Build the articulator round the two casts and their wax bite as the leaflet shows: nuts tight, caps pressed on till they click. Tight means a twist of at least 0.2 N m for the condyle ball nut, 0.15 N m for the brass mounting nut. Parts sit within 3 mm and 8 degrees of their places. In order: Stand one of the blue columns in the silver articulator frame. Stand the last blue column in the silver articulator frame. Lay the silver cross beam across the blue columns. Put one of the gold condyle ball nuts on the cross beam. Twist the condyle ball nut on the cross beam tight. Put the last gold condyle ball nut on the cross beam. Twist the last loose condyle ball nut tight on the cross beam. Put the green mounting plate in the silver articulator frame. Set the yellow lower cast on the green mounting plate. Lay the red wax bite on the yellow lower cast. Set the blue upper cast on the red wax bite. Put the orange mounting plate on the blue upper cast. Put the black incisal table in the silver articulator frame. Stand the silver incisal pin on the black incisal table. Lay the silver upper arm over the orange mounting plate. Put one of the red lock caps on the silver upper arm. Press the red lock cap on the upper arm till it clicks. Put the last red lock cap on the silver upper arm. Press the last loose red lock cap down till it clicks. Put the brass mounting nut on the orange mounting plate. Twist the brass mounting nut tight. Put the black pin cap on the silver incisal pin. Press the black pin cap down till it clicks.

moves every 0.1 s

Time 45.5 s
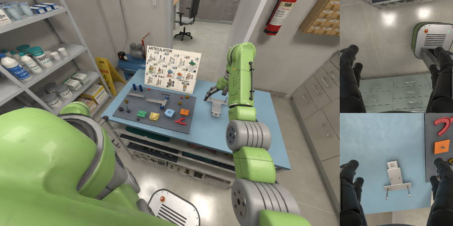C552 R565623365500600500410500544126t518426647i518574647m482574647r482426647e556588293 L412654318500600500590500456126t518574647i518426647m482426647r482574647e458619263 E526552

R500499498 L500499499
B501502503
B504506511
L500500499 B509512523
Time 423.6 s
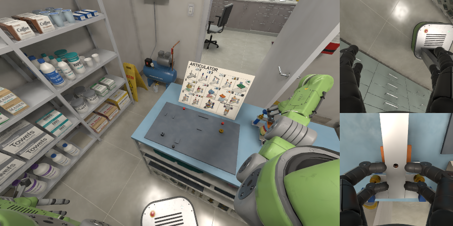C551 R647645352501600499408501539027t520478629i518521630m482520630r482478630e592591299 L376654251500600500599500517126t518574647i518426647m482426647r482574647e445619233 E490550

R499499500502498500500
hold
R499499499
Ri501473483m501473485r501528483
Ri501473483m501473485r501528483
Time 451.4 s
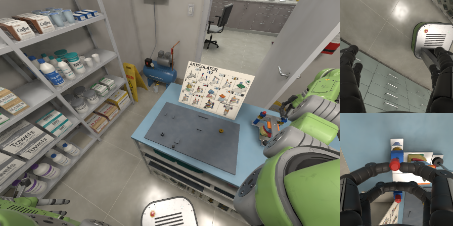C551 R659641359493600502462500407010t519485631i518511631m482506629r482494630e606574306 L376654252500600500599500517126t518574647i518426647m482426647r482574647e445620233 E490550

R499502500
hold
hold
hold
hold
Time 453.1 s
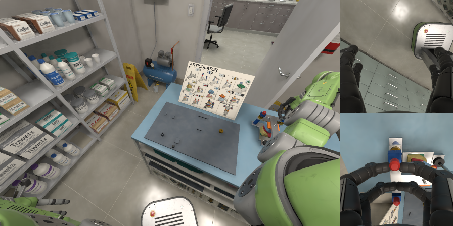C551 R658643358493600503462500408010t519485631i518511631m482506629r482494630e605579305 L376654251500600500599500517126t518574647i518426647m482426647r482574647e445620233 E490550

Ri502489493
Ri502489493
R498501499i502489494
R498503499i502489494
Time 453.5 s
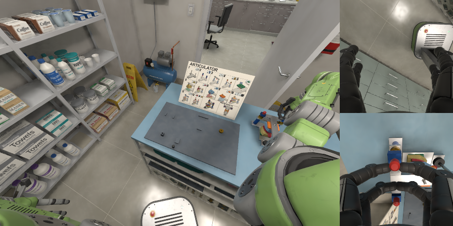C551 R658644358493600503462500408010t518486631i518511630m482506629r482494630e605579305 L376654251500600500599500517126t518574647i518426647m482426647r482574647e445620233 E490550

R499504499500500501500i502489494e500505501
R499504499i502489494
R499504498i502489494
Rt501504498i502492495m500495497r500505497
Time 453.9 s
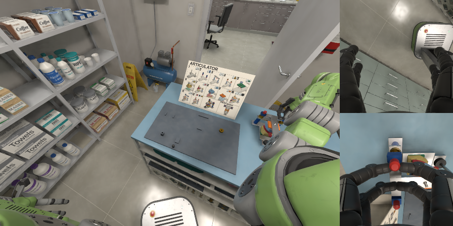C551 R658645358492600503462500408009t518486631i518511630m482506629r482494630e605579305 L376653251500600500599500517126t518574647i518426647m482426647r482574647e445618233 E490550

Rt501502499i502495497m500498499r500503498
Ri502495497
Rt500503499i502495497
Rt500503499i502495498r500503499
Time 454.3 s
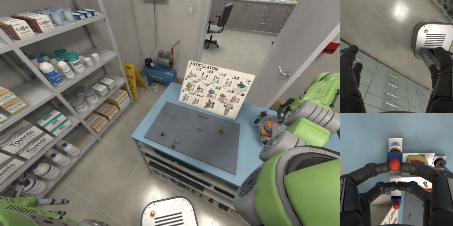C551 R658645358492600503462500408010t519485631i518511630m482506630r482494630e605579305 L376653251500600500599500517126t518574647i518426647m482426647r482574647e445618233 E490550

Rt500501499i501498499m500499499r500501499
Rt500500499i500501500m500501500r500499500
Rt500499500r500499500
Rt500498500i500502500m500502500r500498500
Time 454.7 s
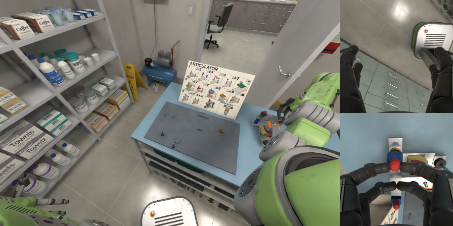C551 R658645358492600503462500408012t519484631i518513631m482508630r482493630e605579305 L376653251500600500599500517126t518574647i518426647m482426647r482574647e445618233 E490550

Rt500497500i500502500m500502500r500498500
Rt500495500i500505500m500505500r500495500
Rt500494500i500507500m500511500r500489500
Rt500498500
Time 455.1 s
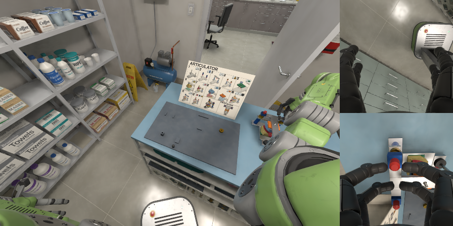C551 R658645358492600503462500408023t519478631i518518631m482514630r482486630e605579305 L376653251500600500599500517126t518574647i518426647m482426647r482574647e445618233 E490550

Rm500508501r500492501
hold
Rr500498500
hold
R499495498t500501500
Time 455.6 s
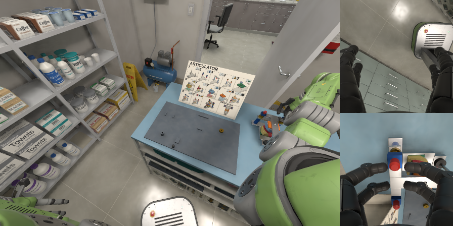C551 R658645358492600503462500408025t519479631i518520631m482520631r482480630e605579305 L376653251500600500599500517126t518574647i518426647m482426647r482574647e445618233 E490550

R500491498
R500489499e501495501
R500489499500500501500e502495501
R500492498
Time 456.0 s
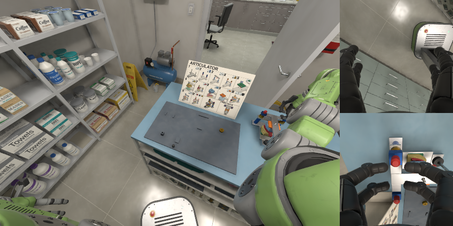C551 R659640358492600503462500408024t519480631i518520631m482520631r482480630e606576305 L376652252500600500599500517126t518574647i518426647m482426647r482574647e445617233 E490550

hold
hold
Rt500502500i500498500m500498500r500501500
R498499499t500505500i500495500m500495500r500505500
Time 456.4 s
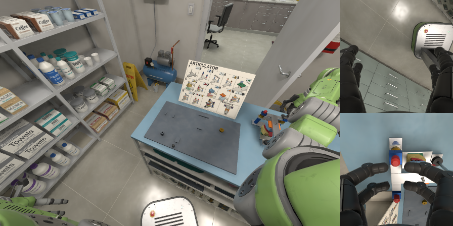C551 R659639358492600503462499408022t519481631i518519631m482519631r482480630e606576305 L376652251500600500599500517126t518574647i518426647m482426647r482574647e445617233 E490550

hold
Rt500504500i500495500m500495500r500505500
Rt500503500i500495500m500495500r500505500
Rt500503500i500495500m500495500r500505500
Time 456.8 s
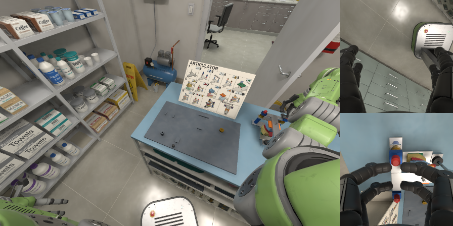C551 R659639358492600503462499408011t519486631i518514631m482513631r482486630e606575305 L376652251500600500599500517126t518574647i518426647m482426647r482574647e445617233 E490550

Rt500503500i500495500m500495500r500505500
Rt500504500i500495500m500495500r500505500
Rt500504500i500495500m500495500r500505500
Rt500504500i500495500m500495500r500505500
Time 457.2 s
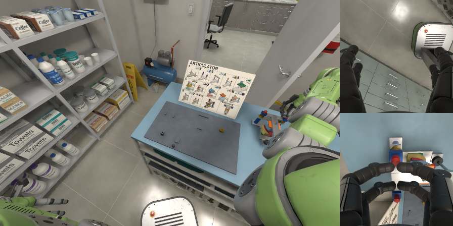C551 R659639358492600503462499408001t519491631i518508631m482508631r482492631e606576305 L376652251500600500599500517126t518574647i518426647m482426647r482574647e445617233 E490550

Rt500504500i500495500m500496500r500505500
Rt500505500i500497500
Rt500504497i500494496m500493496r500506496
Rt500510492i500484489m500483488r500516489
Rt500516487i500475480m500475480r500524480
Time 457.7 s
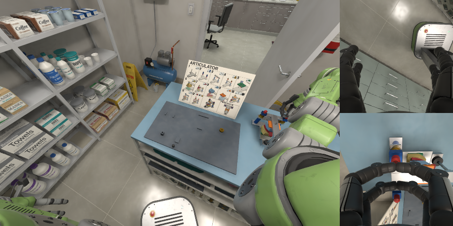C551 R659639358492600503462499408000t519494630i518505630m482505630r482495630e606576305 L376652251500600500599500517126t518574647i518426647m482426647r482574647e445617233 E490550

Rt500518485i500473477m500472476r500527477
R499500498t500517486i500474478m500473477r500527478
R499502498
R499502498
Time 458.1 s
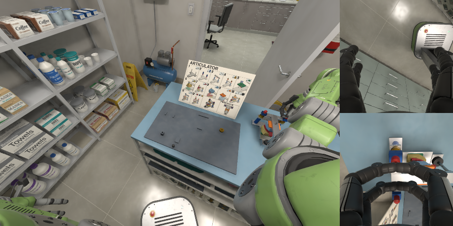C551 R659640358492600503462499408000t519495630i518504630m482505630r482495630e606576305 L376652251500600500599500517126t518574647i518426647m482426647r482574647e445617233 E490550

R499502499
hold
hold
R499502498
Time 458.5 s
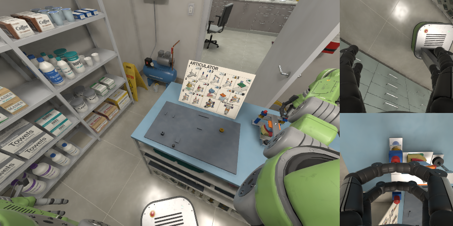C551 R659640359492600503462500408000t519495630i518504630m482505630r482495630e607576306 L376652252500600500599500517126t518574647i518426647m482426647r482574647e445617233 E490550

hold
hold
R498503498
R498505498
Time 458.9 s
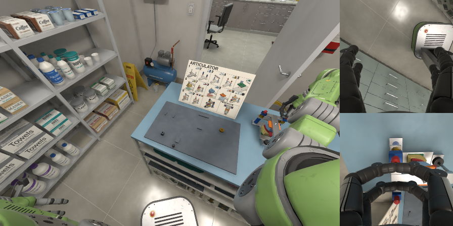C551 R659640358492600503462500408000t519495629i518504629m482505630r482495630e607576305 L376652252500600500599500517126t518574647i518426647m482426647r482574647e445617233 E490550

R499507498
R499508498i500474479
R499508498
hold
hold
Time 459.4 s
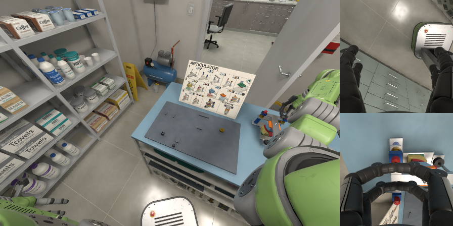C551 R660641359493600503462500408000t519495629i518504629m482505630r482495630e607576306 L376652252500600500599500517126t518574647i518426647m482426647r482574647e446617234 E490550

R499501498t500514489i500477482m500476480r500523481e499497499
R499494498t500503496i500491492m500491491r500509491
R499489499t500489500i500510500m500509499r500491499
R499485499t500485502i500517502m500516501r500484501
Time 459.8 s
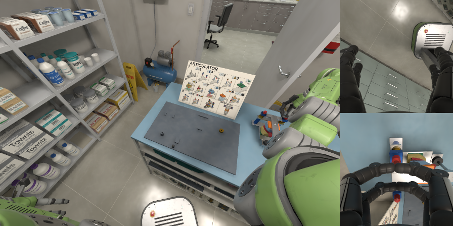C551 R659639358492600503462499408001t519490629i518506628m482507628r482492628e606575305 L376653251500600500599500517126t518574647i518426647m482426647r482574647e445618233 E490550

R498488498501500500500i500517503m500515502
Ri500511502
Rt500497500
R499499498
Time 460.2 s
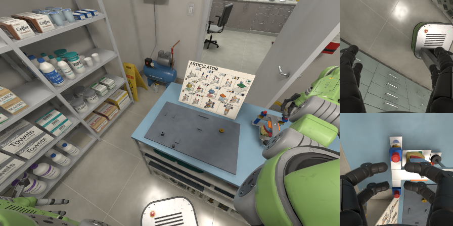C551 R659637358492600504462500408025t519479631i518521631m482520631r482479631e606574305 L376653252500600500599500517126t518574647i518426647m482426647r482574647e445618233 E490550

hold
hold
R491493498500497500500
R481489497500493499500e487515498
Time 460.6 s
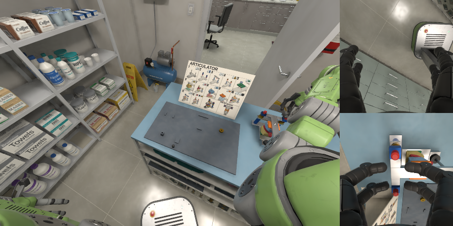C551 R657636358492600503465500406026t519479631i518521631m482521631r482479631e605575305 L376653251500600500599500517126t518574647i518426647m482426647r482574647e445618233 E490550

R468494497500488499500e478527495
R456501496499484499500e470532494
R449505495499481499500
R445507495499479499500
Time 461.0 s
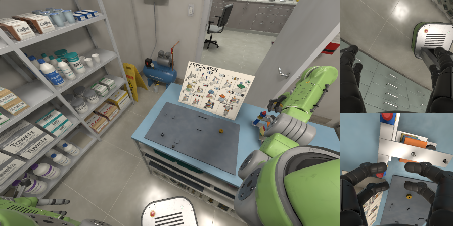C551 R639637357494600502489501401026t519479631i518521631m482521631r482479631e593590301 L376654251500600500599500517126t518574647i518426647m482426647r482574647e445619233 E490550

R444508495499478499500
R444509495499478499500
R444509496499478500500
R444508496499478500500
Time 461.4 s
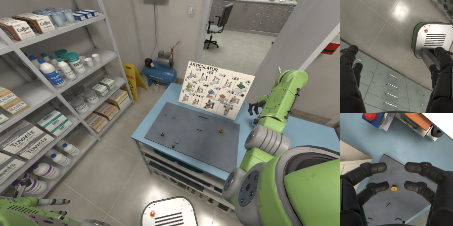C551 R615641355496600500521501402026t519479631i518521631m482521631r482479631e577598295 L376654252500600500599500517126t518574647i518426647m482426647r482574647e445619233 E490550

R444508496499478499500
R444509495500478499500
R444510495500479500500
R445511495500479500500e473514485
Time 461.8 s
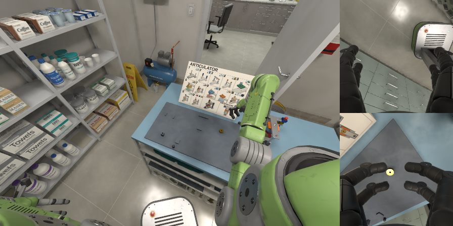C551 R592645354499600500550500414026t519479631i518521631m482521631r482479631e563602287 L376654252500600500599500517126t518574647i518426647m482426647r482574647e446619233 E490550

R453520496500481500500
R463530497500485500500
R477532498500491500500
R491528499
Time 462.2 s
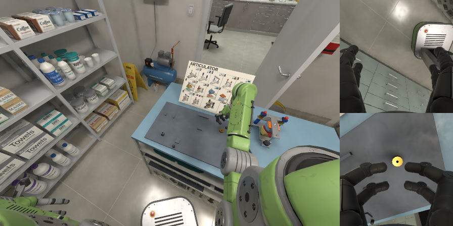C551 R578656353500600500566500425026t519479631i518521631m482521631r482479631e555610282 L376654252500600500598500517126t518574647i518426647m482426647r482574647e446619233 E490550

R498517499
R500506498
hold
R500499499
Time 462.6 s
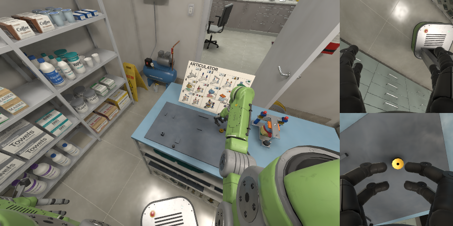C551 R578659353500600500566500425026t519479631i518521631m482521631r482479631e554613281 L376653252500600500599500517126t518574647i518426647m482426647r482574647e445619233 E490550

hold
R500506499
R501516498
R501523497
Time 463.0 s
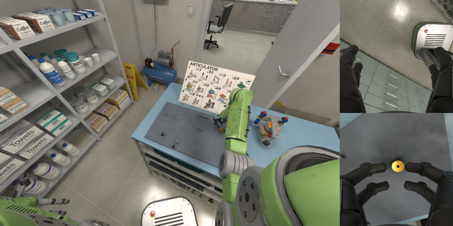C551 R578664353500600500566500425026t519479631i518521631m482521631r482479631e555615281 L376654252500600500599500517126t518574647i518426647m482426647r482574647e446619233 E490550

R501526497
R501522497
R500516498
R500509499
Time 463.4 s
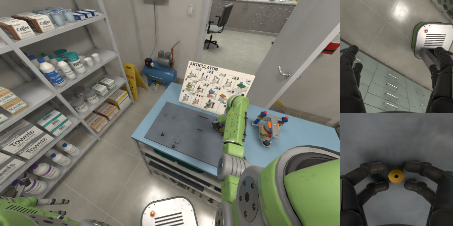C551 R578673352500600500566500424026t519479631i518521631m482521631r482479631e554620280 L376653252500600500599500517126t518574647i518426647m482426647r482574647e445619233 E490550

hold
R500500499
Rt499502500i500499500m500499500r500501500
Rt499506500i500495500m500495500r500505500
hold
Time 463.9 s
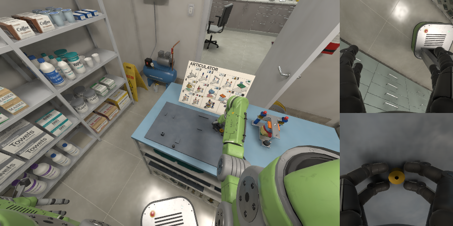C551 R579673352500600500566500424021t518482631i518519631m482519631r482481631e554620280 L376653252500600500599500517126t518574647i518426647m482426647r482574647e446619233 E490550

Ri500495500m500495500r500505500
Rt500503500i500495500m500495500r500505500
Ri500495500m500495500r500505500
Rt500503500i500495500m500495500r500505500
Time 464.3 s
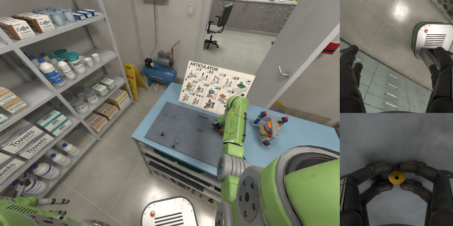C551 R579673352500600500566500424011t518486631i518513631m482513631r482487631e554620280 L376654252500600500599500517126t518574647i518426647m482426647r482574647e445619233 E490550

Rt500503500i500495500m500495500r500505500
Rt500504500i500495500m500495500r500505500
Rt500504500i500494500m500495500r500505500
Rt500504500i500500499m500495500r500505500
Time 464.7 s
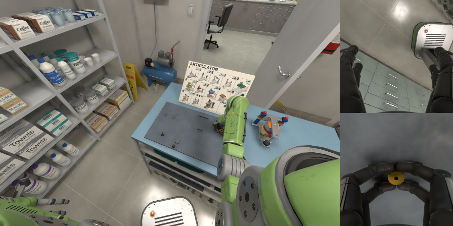C551 R579673352500600500566500424002t518490631i518508631m482508631r482492631e554620280 L376653252500600500599500517126t518574647i518426647m482426647r482574647e445619233 E490550

Rt500503497i500494496m500494496r500506496
Rt500508494i500486490m500486490r500514490
Rt500511491i500481486m500482485r500518485
Rt500511493i500482488m500481486r500519487
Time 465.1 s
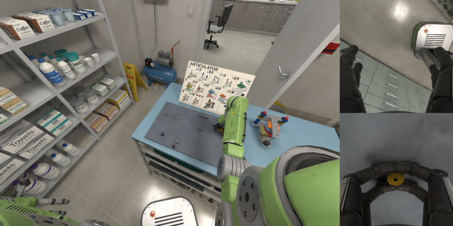C551 R578673352500600500566500424000t518493628i518503628m482505629r482495629e554620279 L376653252500600500599500517126t518574647i518426647m482426647r482574647e446619233 E490550

Ri500484489
Rm500482488
Rt501511493i500483488m500481487r500518487
Rr500519487
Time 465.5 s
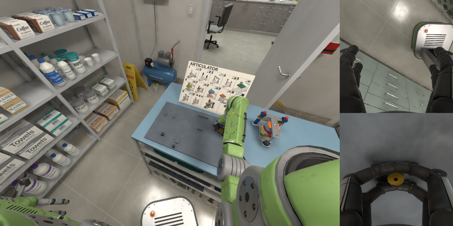C551 R579673352500600500566500424000t518494629i518503629m482504630r482495630e554620279 L376653252500600500599500517126t518574647i518426647m482426647r482574647e445619233 E490550

Rm500481486r500519486
R501500499t500511492i500482487m500480485
Rt500512492r500520485
R501499499
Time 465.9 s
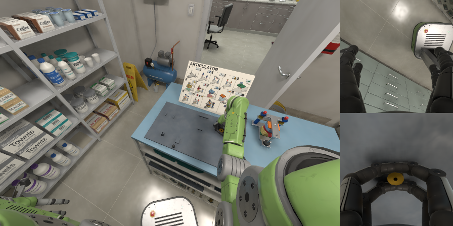C551 R579673352500600500566500424000t519494630i518502630m482504631r482496631e554621280 L376653252500600500599500517126t518574647i518426647m482426647r482574647e446619233 E490550

hold
hold
R500496499
R500491499
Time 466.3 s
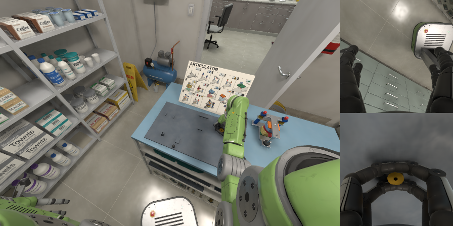C551 R579672352500600500566500424000t519494630i518502630m482504631r482496631e554620280 L376653252500600500599500517126t518574647i518426647m482426647r482574647e445619233 E490550

R500483499
R500477499
R500477499m500481485
R500482499
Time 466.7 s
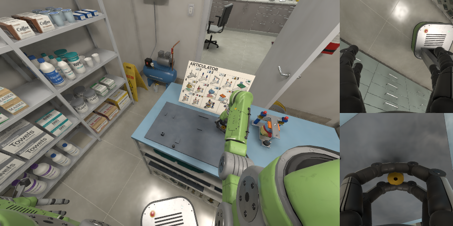C551 R579664352500600500566500424000t519494630i518502630m482504631r482496631e554616280 L376653252500600500599500517126t518574647i518426647m482426647r482574647e446619233 E490550

R500489499
hold
hold
hold
R505492499500498500500
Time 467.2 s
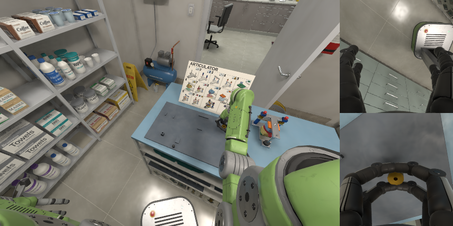C551 R579662352500600500566500424000t519494630i518502630m482504631r482496631e555615280 L376653252500600500599500517126t518574647i518426647m482426647r482574647e445619233 E490550

R513484498500497500500
R527480498500494500500
R540481497500491500500
R547482496500490499500
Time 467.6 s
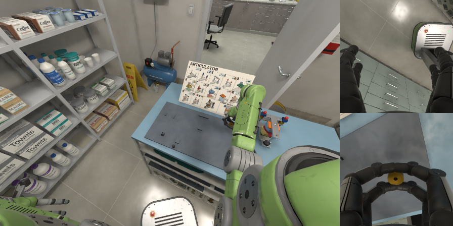C551 R590655352500600500572500431000t519494630i518502630m482504631r482496631e559609283 L376654252500600500599500517126t518574647i518426647m482426647r482574647e446619233 E490550

R549483496500489499500
R549483496500489500500r500519485
R549483496500489500500t500514490i500480484m500478483r500522483
R549484496500489499500t500515489i500478482m500476480r500524480
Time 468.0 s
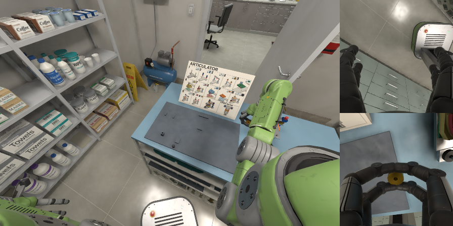C551 R611648350499600499582500443000t519494630i518502630m482504631r482496631e569601288 L376653252500600500599500517126t518574647i518426647m482426647r482574647e445619233 E490550

R549483496501489499500t500516488i500477480m500475479r500525479
R548483496501489499500t500513491i500481485m500480484r500520484
R548484496501489499500t500512491i500483486m500481485r500519485
R547487496500490499500t500511492i500484487m500482486r500518486e530486510 Le500499500
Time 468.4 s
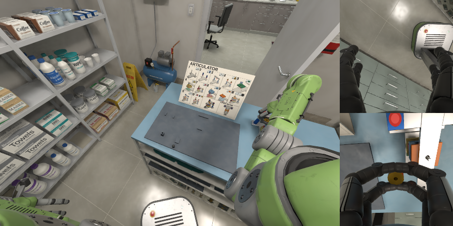C551 R632641349499600500591501458000t519495630i518503630m482504631r482496631e582592292 L376653252500600500599500517126t518574647i518426647m482426647r482574647e445619233 E490550

R543491497500490499500i500484488m500483487r500517487
R528501498501493499500
R512509499
R502509499
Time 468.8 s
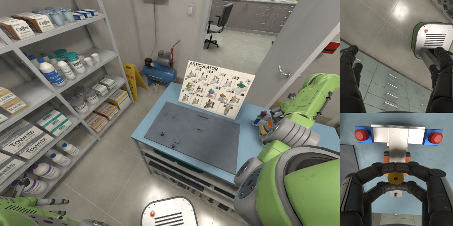C551 R645641348499600500595501467000t519495630i518503630m482504631r482496631e590589295 L376653251500600500599500517126t518574647i518426647m482426647r482574647e445618233 E490550

Rt500510493i500485489m500484488r500516488
Rt500508495i500489492m500487491r500513491
hold
Rt500507495m500488491
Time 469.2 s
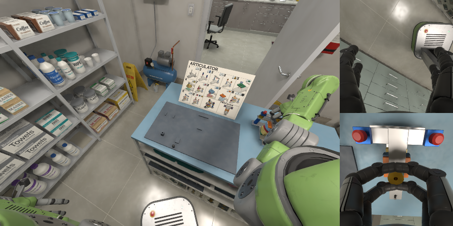C551 R646642348500600500594500467000t519495631i518503631m482504631r482496631e591590295 L376653252500600500599500517126t518574647i518426647m482426647r482574647e445618233 E490550

Ri500490492r500512492
R499500498
R499503496i500489492
R499503495r500513491
